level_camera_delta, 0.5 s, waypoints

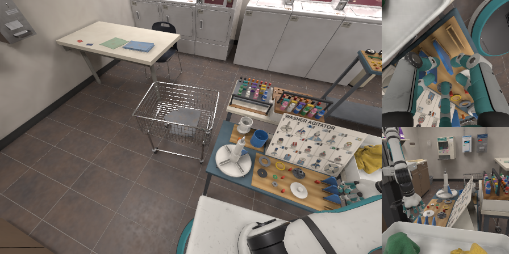R 774 804 194, -15 99 6, -92 -16 37, 42, tips 0 -29 146, 27 -9 147, 17 23 146, -17 24 146, -28 -9 147. Base. Camera 1645, 0 79 62, 100 0 0

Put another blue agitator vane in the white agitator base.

R499551500500500500501i500500500m500500500r500500500l500500500 B500500500
